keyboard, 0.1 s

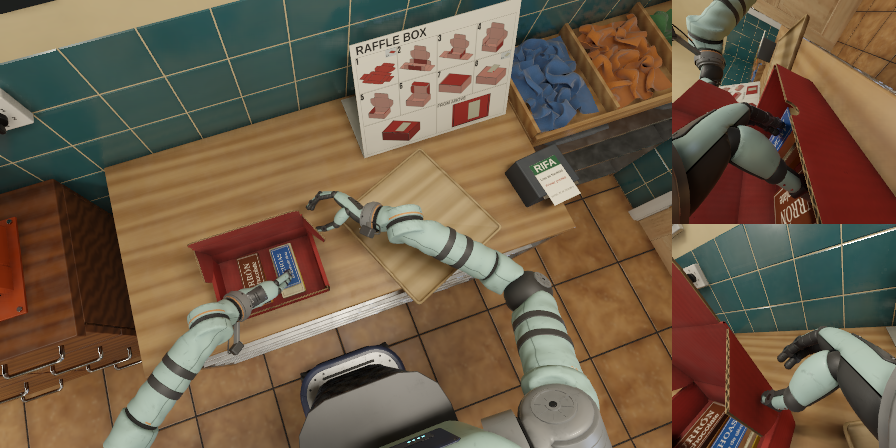R -40 860 283, -82 50 -29, -33 0 94, 40, tips 11 14 104, 18 67 105, 4 67 105. L -147 961 149, -1 92 38, -88 18 -44, 80, tips 12 7 104, 18 -86 105, 4 -85 105. Base. Camera 1010, 0 95 30, 100 -1 0

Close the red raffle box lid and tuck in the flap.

R> a7 r2 s2 k1 j2 z14 L> x15
